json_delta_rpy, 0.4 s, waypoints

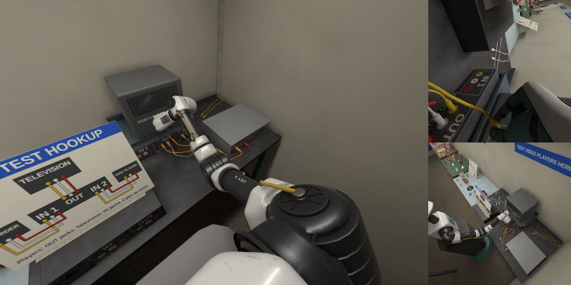R 683 -193 164, 66 2 -75, -3 100 0, 0, tips 14 36 124, 17 57 126, 7 45 63, -10 42 56, -21 41 51. Base. Head -38 45. Camera 69 -54 668, 53 -43 -73, -62 -79 2

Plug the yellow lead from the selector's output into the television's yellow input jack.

{"arm": {"position": {"x": 1.4, "y": 1.3, "z": -1.5}, "thumb": {"thumb_x": 2.3, "thumb_y": 14.9, "thumb_z": -4.8}, "index": {"index_x": 2.1, "index_y": -14.6, "index_z": -6.1}, "middle": {"middle_x": 0.0, "middle_y": 0.1, "middle_z": 0.0}, "ring": {"ring_x": -0.4, "ring_y": -0.5, "ring_z": 0.4}, "little": {"little_x": 0.6, "little_y": -0.5, "little_z": 0.3}}}
